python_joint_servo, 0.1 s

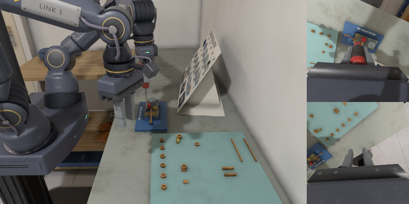R joints -23 9 -25 101 -17 70 33, 408 -276 1046, 0 0 -100, -49 -87 0, 26. L joints 7 50 67 88 -55 92 -99, 440 17 1037, 0 0 -100, -24 97 0, 29. Torso joints 504. Base. Camera 498 -761 1350, -4 88 -47, 100 2 -4
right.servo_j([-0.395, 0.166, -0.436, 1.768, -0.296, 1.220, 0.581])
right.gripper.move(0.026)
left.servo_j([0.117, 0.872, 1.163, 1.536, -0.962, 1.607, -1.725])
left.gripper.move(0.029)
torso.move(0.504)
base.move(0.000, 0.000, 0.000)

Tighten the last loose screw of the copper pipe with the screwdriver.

left.servo_j([0.083, 0.815, 1.072, 1.539, -0.897, 1.554, -1.240])
left.gripper.move(0.001)
